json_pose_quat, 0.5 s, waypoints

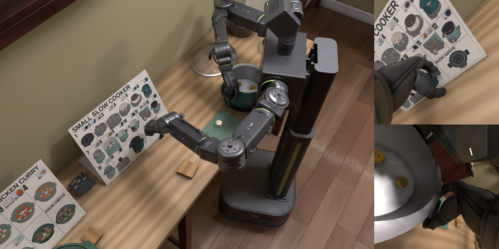R 249 11 114, 17 21 -96, -76 65 0, 70, tips 13 -2 104, 20 81 105, 6 81 106, -9 34 55, -18 34 49. L 520 291 104, -1 0 -100, -89 45 1, 34, tips 13 -16 104, 20 -62 106, 6 -63 105, -8 -34 55, -18 -33 50. Base. Camera 204 1169 1399, 12 -59 -80, -98 -20 0
{"right": {"position": [0.249, 0.011, 0.114], "rotation": [0.123, -0.415, 0.900, 0.057], "gripper": 0.070, "thumb": [0.013, -0.002, 0.104], "index": [0.020, 0.081, 0.105], "middle": [0.006, 0.081, 0.106], "ring": [-0.009, 0.034, 0.055], "little": [-0.018, 0.034, 0.049]}, "left": {"position": [0.520, 0.291, 0.104], "rotation": [0.003, 0.526, -0.851, -0.002], "gripper": 0.034, "thumb": [0.013, -0.016, 0.104], "index": [0.020, -0.062, 0.106], "middle": [0.006, -0.063, 0.105], "ring": [-0.008, -0.034, 0.055], "little": [-0.018, -0.033, 0.050]}, "base": [0.000, 0.000, 0.000]}

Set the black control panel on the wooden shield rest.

{"right": {"position": [0.307, 0.011, 0.162], "gripper": 0.072, "thumb": [0.012, -0.003, 0.104], "middle": [0.005, 0.081, 0.106], "ring": [-0.009, 0.034, 0.056]}, "left": {"position": [0.520, 0.292, 0.104], "rotation": [0.002, 0.524, -0.852, 0.000], "gripper": 0.033, "thumb": [0.012, -0.016, 0.104], "index": [0.020, -0.061, 0.105], "little": [-0.017, -0.033, 0.049]}}
